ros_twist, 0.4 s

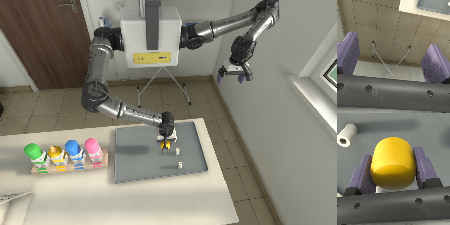R 481 27 76, 0 0 -100, 0 -100 0, 55. L 355 346 370, 0 0 -100, 0 -100 0, 94. Base. Camera 1008 -81 940, -64 14 -76, 15 99 5

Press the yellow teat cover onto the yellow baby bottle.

right_twist: {linear: {x: 0.001, y: 0.001, z: 0.011}, angular: {x: 0.00, y: 0.00, z: 0.00}}
right_gripper: {position: 0.045}
left_twist: {linear: {x: 0.000, y: 0.000, z: 0.000}, angular: {x: 0.00, y: 0.00, z: 0.00}}
left_gripper: {position: 0.094}
cmd_vel: {linear: {x: 0.000, y: 0.000}, angular: {z: 0.000}}
